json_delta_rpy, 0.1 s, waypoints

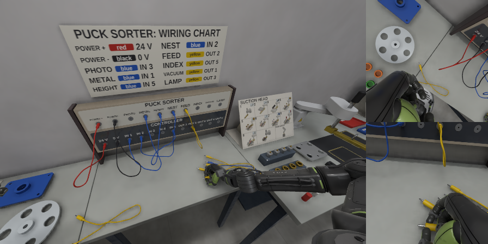R 410 -235 -2, 12 51 -85, 97 -23 0, 0, tips 19 37 105, 18 59 106, 7 44 65, -10 40 59, -21 40 54. L 349 299 327, -4 -87 -49, -37 -44 82, 14, tips 17 -26 106, 17 -68 108, 7 -44 74, -10 -40 66, -21 -39 59. Base. Head -17 36. Camera 105 -25 607, 77 -24 -59, -29 -96 0

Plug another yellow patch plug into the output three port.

{"right": {"position": {"x": -1.8, "y": -0.5, "z": 6.9}, "rotation": {"roll": 0.2, "pitch": -0.2, "yaw": 0.0}, "thumb": {"thumb_x": 0.5, "thumb_y": 10.9, "thumb_z": -5.4}, "index": {"index_x": 2.4, "index_y": -11.8, "index_z": -4.5}, "middle": {"middle_x": 0.0, "middle_y": 1.0, "middle_z": -2.0}, "ring": {"ring_x": -0.1, "ring_y": 0.6, "ring_z": -1.1}, "little": {"little_x": -0.1, "little_y": 1.1, "little_z": -2.6}}, "left": {"position": {"x": -0.7, "y": 0.6, "z": 0.0}, "rotation": {"roll": 0.1, "pitch": 0.1, "yaw": 0.4}, "grip": 0.14, "thumb": {"thumb_x": 0.1, "thumb_y": 0.0, "thumb_z": -0.5}, "index": {"index_x": -0.1, "index_y": -0.3, "index_z": 0.2}, "middle": {"middle_x": 0.0, "middle_y": -0.3, "middle_z": -0.9}, "ring": {"ring_x": -0.1, "ring_y": -0.2, "ring_z": -0.6}, "little": {"little_x": 0.5, "little_y": 0.8, "little_z": -1.4}}, "base": {"forward": 0.3, "left": 0.0, "turn_left": 0.0}, "head": {"pan": 0.6, "tilt": 0.0}}
